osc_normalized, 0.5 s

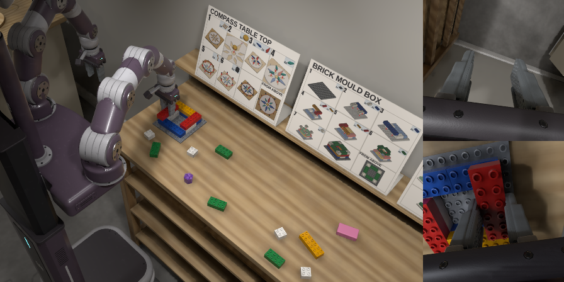R 512 20 57, 0 0 -100, -4 100 0, 30. L 394 322 131, 0 0 -100, -19 98 0, 48. Base. Camera -407 -1050 1448, 49 44 -75, 69 -73 2

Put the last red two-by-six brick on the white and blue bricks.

[0.009, -0.001, -0.047, 0.000, 0.000, 0.000, 0.99, 0.000, 0.000, 0.000, 0.000, 0.000, 0.000, -0.03, 0.000, 0.000, 0.000]
